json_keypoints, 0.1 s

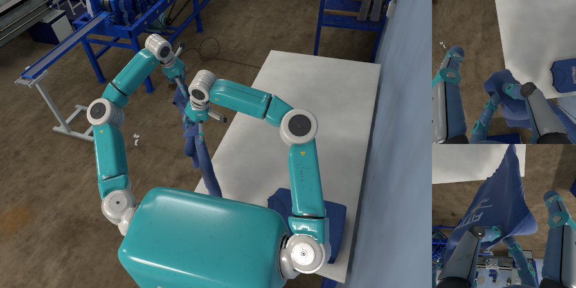R 377 146 665, 17 33 -93, -56 81 18, 2, tips 0 -8 121, 75 0 122, 0 7 120, -75 0 122. L 604 286 666, 40 -5 -92, 44 -87 24, 2, tips 0 5 121, 76 0 122, 0 -10 121, -85 0 118. Base. Camera -340 -234 1425, 62 27 -74, 29 -95 -11
{"right": {"points": [356.5, 106.8, 776.0, 383.3, 137.7, 662.6, 371.2, 155.1, 666.5], "thumb": [0.0, -8.5, 121.4], "index": [75.3, 0.0, 121.6], "middle": [0.0, 6.5, 119.6], "ring": [-75.2, 0.0, 122.0]}, "left": {"points": [555.8, 292.3, 776.3, 608.3, 276.5, 669.0, 598.7, 295.4, 663.7], "thumb": [0.0, 5.0, 121.3], "index": [75.5, 0.0, 121.7], "middle": [0.0, -10.2, 120.6], "ring": [-84.8, 0.0, 117.7]}, "base": [0.0, 0.0, 0.000]}

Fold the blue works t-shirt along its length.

{"right": {"points": [352.1, 111.0, 773.0, 378.0, 145.4, 660.6, 367.9, 162.0, 665.1], "thumb": [0.0, 5.2, 112.1], "index": [76.0, 0.0, 121.7], "middle": [0.0, -11.0, 107.6], "ring": [-75.4, 0.0, 121.7]}, "left": {"points": [563.3, 286.0, 774.3, 613.9, 266.9, 666.7, 606.5, 284.9, 661.9], "thumb": [0.0, -8.7, 112.2], "index": [75.6, 0.0, 121.6], "middle": [0.0, 9.0, 108.2], "ring": [-84.9, 0.0, 117.7]}, "base": [0.0, 0.0, -0.001]}
